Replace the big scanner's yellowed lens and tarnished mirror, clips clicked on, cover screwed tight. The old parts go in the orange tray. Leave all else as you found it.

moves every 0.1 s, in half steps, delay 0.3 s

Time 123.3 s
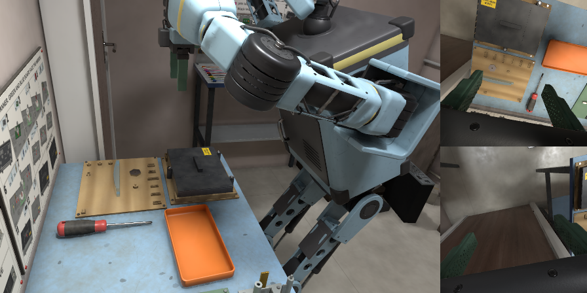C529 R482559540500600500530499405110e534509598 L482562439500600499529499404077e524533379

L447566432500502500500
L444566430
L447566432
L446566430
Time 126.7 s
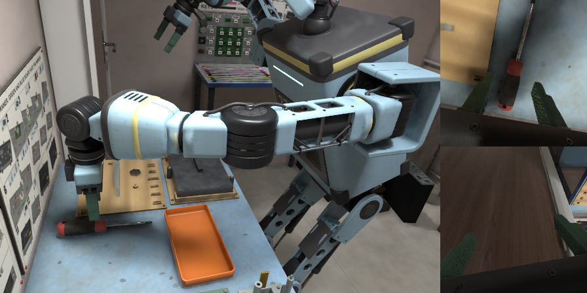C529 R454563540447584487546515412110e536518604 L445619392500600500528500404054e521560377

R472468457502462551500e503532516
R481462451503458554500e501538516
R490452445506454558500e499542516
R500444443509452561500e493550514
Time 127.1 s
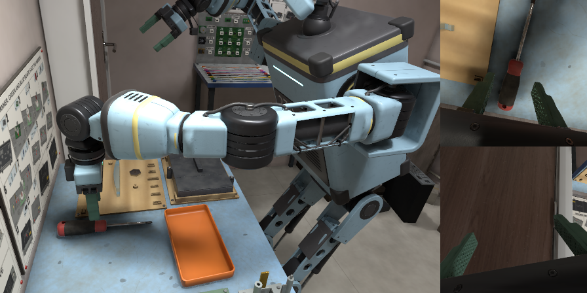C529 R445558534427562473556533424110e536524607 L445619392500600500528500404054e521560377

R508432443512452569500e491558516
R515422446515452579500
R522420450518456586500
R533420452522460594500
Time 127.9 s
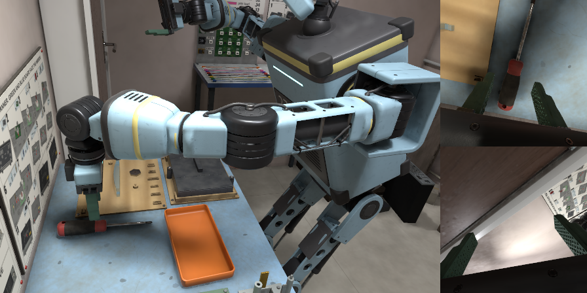C529 R448531511435493424522594472110e532546612 L445619392500600500528500404054e521560377

R576492443522474604500e450548474
R578506443522474604500e444542465
R574524444522474604500e440538459
R568538447519474600500e442530457
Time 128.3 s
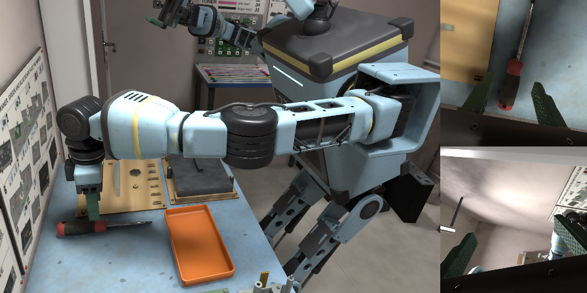C529 R462522500471471409453587487110e522560609 L445619392500600500528500404054e521560377

R565548448519472598500e441522453
R557558451519472598500e443514453
R548564455518472594500e447506452
R536568458519472588500e448500450
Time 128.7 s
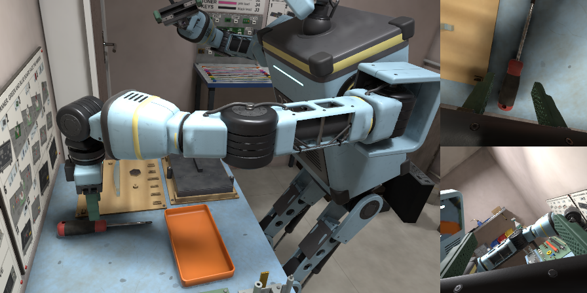C529 R478526488511479403407533482110e510568601 L445619392500600500528500404054e521560377

R525568464518472584500e452494449
R516568468519472580500e454492448 L500502500
R507564474518472576500e459486449
R499560478519472570500e463482453
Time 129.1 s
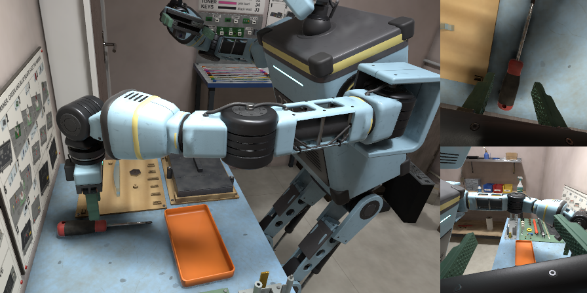C529 R488540478537509408413469462110e498570590 L445619392500600500528500404054e521560377

R492554481520472565500
R487548484519474559500
R481540490519476553500
R480534492519478549500
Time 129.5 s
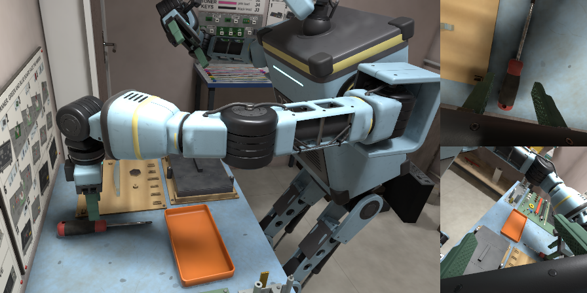C529 R490554472541543420452435441110e490568580 L445619392500600500528500404054e521560377

R480526494517480543500
R481522496516482537500
R481516498515484532500
R483512497512488526500
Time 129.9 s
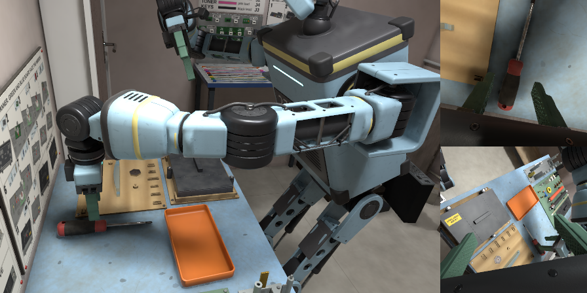C529 R487563469532569435493433426110e484564571 L445619392500600500528500404054e521560377

R487510499510490520500
R490506500507494515500
R494502499504496511500
R496502501503498505500
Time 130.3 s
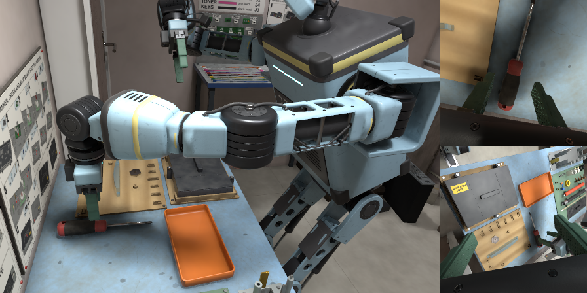C529 R483567468521581446518442420110e481560565 L445619392500600500528500404054e521560377

hold
hold
L502522500500502500492
L504544499500504500500
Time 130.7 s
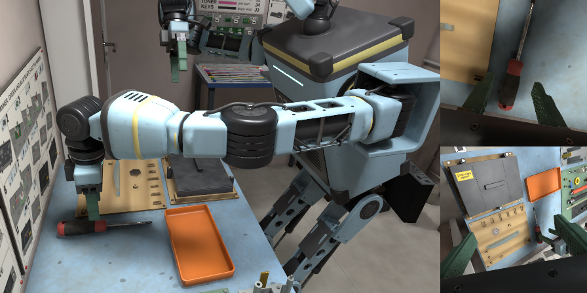C529 R481567468516585450526448419110e480558563 L445619392500600500528500404054e521560377

R500500498 L502552500
L500542500
L500538500
L500534500
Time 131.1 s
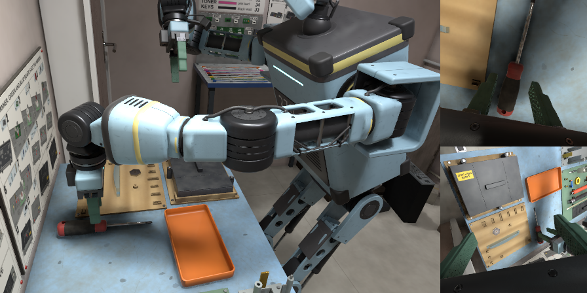C529 R481568468516585450525448419110e480558563 L445624392500600500527500404046e521563377

L500522500
hold
L500500500
hold
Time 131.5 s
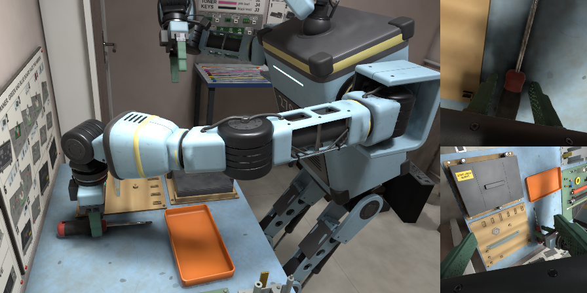C529 R481567468516585450525448419110e480558563 L445632392500600500527500404046e521567379

L500500500500500500460
L500500500500500500460
L500500500500500500461
hold
hold
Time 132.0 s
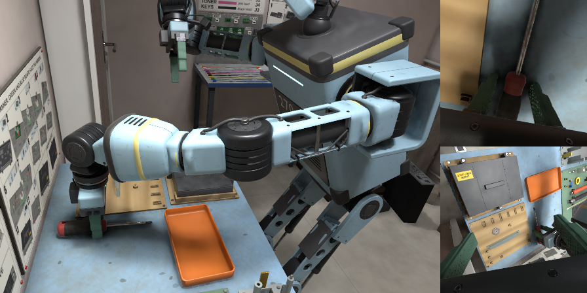C529 R481567468516585450525448419110e480558563 L445633392500600500527500404039e521567379

hold
R504500507500502500460 L500470500
R506500511500502500460 L500440502
R506498509500502500460 L501418506502492502500
R503500504500500500464 L506418511504478501500
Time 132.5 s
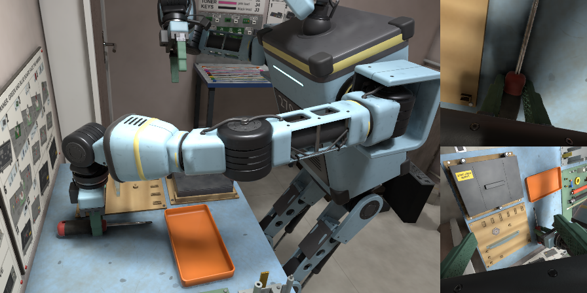C529 R481567468516585450525448419110e480558563 L445633392500600500527500404027e521567379

L512428520510454500500
L519444533514432499500
L522464538516422499500
L523476540518420496500
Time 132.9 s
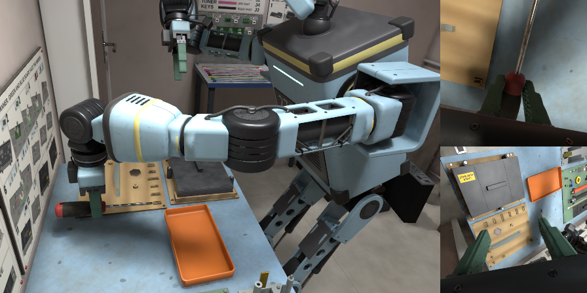C529 R482567470515585450524448418062e481558565 L446618393499600501534501406027e522560375

L523486540519422494500
L523488540521420492500
L522488538520422490500
L522486538520422488500
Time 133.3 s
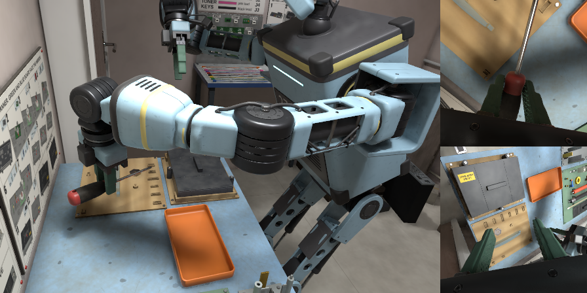C529 R482567470515585450524448418055e481558565 L450609401497599511577510437027e525557369

L524488538521422485500
L525488540523422483500
L522486538523424481500
L522486538524424479500
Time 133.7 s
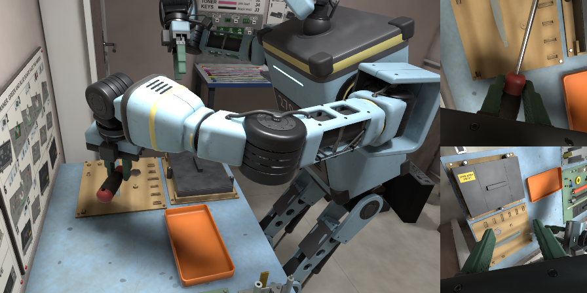C529 R482567470515585450524448418055e481558565 L455607409494597523599509492027e529558364

L523488540524426477500
L523488540525426472500
L523486540524428470500e515496485
L522486536524428470500
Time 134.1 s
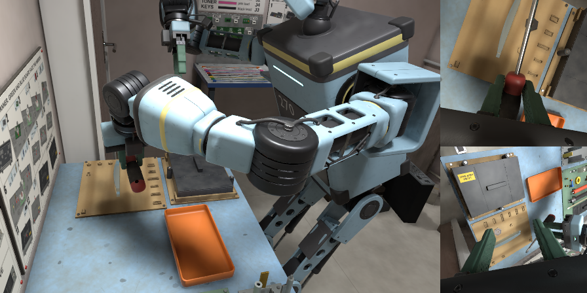C529 R482567470515585450524448418055e481558565 L460604417490593534588492547027e532559359

L522484536526430468500
L524486538527430466500
L524486538527430464500
L522486538527434462500
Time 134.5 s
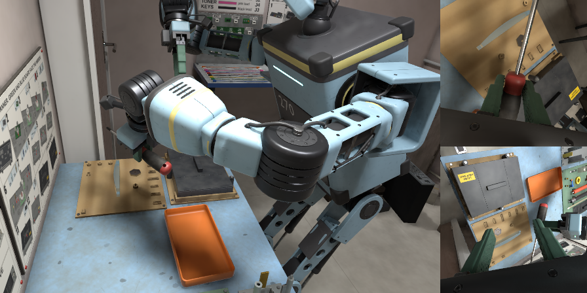C529 R482567470515585450524448418055e481558565 L465601426487588545547466581027e535559356

L523486540528436459500
L522486538530436459500
L524486538530436457500e510494490
L524486538529440455500e509490492
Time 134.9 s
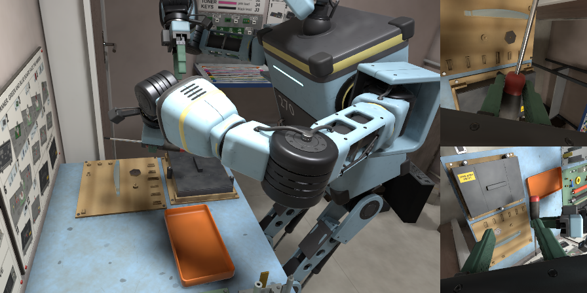C529 R482567470515585450524448418055e481558565 L470598434485582555492444582027e538560354

L522484538531442453500
L522484538530442451500
L524486536532444448500
L524484536532446448500
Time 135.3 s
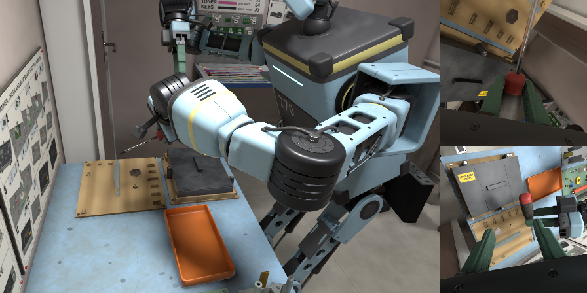C529 R482567470515585450524448418055e481558565 L475596442482575564440440553027e540559352

L522486536532448446500
L522486536532452448500
L519488531527460453500
L515490521521470465500
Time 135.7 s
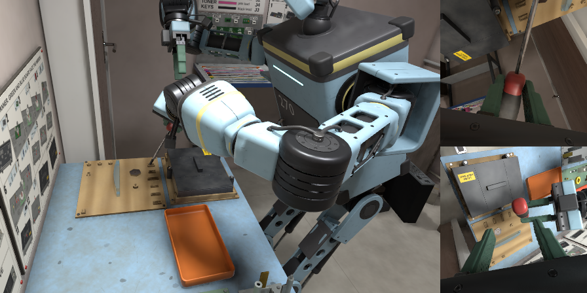C529 R482567470515585450524448418055e481558565 L480592450480566572408463508027e541558350

L509494512512484479500
L503498504
hold
hold
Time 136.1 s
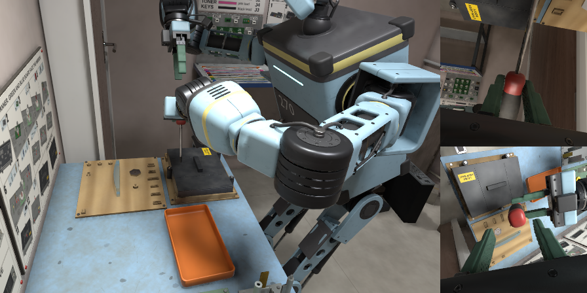C529 R482567470515585450524448418055e481558565 L484590457478558578403497475026e541557350

R501522485
R504542469
R504554460 L500500500
R504552462
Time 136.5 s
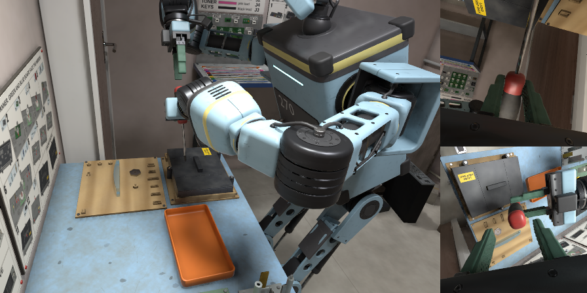C529 R482567470515585450524448418055e481558565 L485590457478558579404500473026e541557350

R506550468
R507542474
R507540476
R506534478500502502500
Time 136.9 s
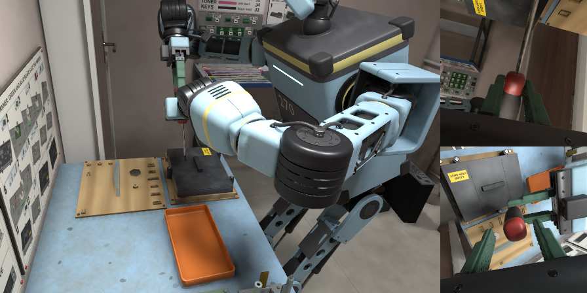C529 R483578462515585450525448418055e480563560 L485590457478558579404500473026e541556350

R504520489
R501506496
R498500500
hold
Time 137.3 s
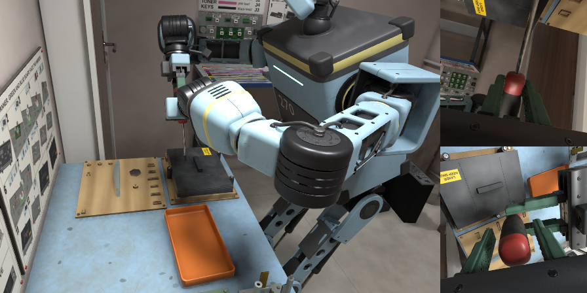C529 R484586457515585450524448418055e479568557 L485590457478558579404500473026e541556350

R500500500500500500460
R500500500500500500460
R500500500500500500460
R500500500500500500461
hold
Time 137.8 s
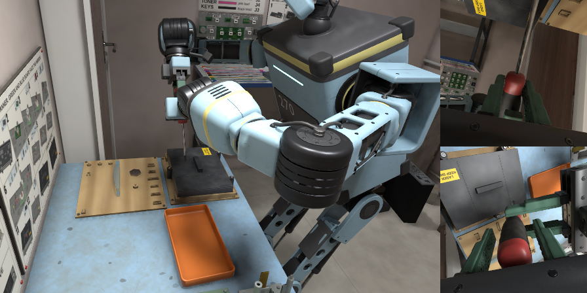C529 R484587457514585450524448418054e479568557 L485590457478558579404500473026e541556350

hold
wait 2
L500500498500500500524
hold
hold
